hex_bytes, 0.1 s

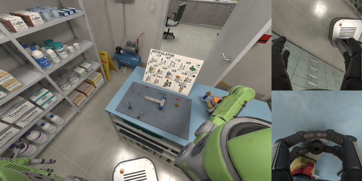R 563 669 311, 0 100 -5, -99 -1 -13, 0, tips 18 -6 129, 18 3 129, -18 20 130, -18 -22 129. L -485 607 11, 0 100 0, 98 0 17, 126, tips 18 74 147, 18 -74 147, -18 -74 147, -18 74 147. Base. Head -10 50. Camera 693, 0 77 64, 100 0 0

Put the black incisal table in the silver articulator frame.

7F880481E800800800FFF800800800800800800800800800800800800800800800800800800000800800800800800800800800800800800800800800800800800
